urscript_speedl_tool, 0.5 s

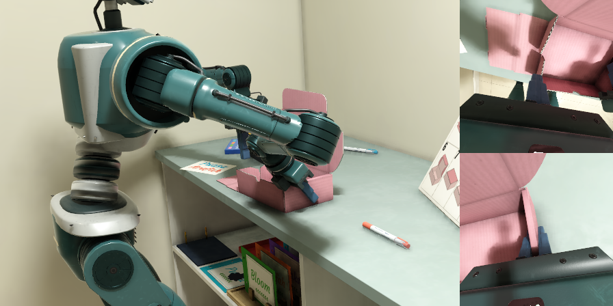R 158 514 1499, 53 79 31, 50 0 -87, 9. L 6 441 1675, 3 100 -5, 49 -6 -87, 0. Base. Camera 1338, -2 25 97, 100 8 0

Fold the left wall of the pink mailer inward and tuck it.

speedl(in_tool([0.000, 0.000, 0.000, 0.00, 0.00, 0.00]), a=5) # right
rq_move(255) # right
speedl(in_tool([0.042, -0.195, 0.041, 0.09, 0.00, 0.00]), a=5) # left
rq_move(255) # left
set_base([0.000, 0.000, 0.000])
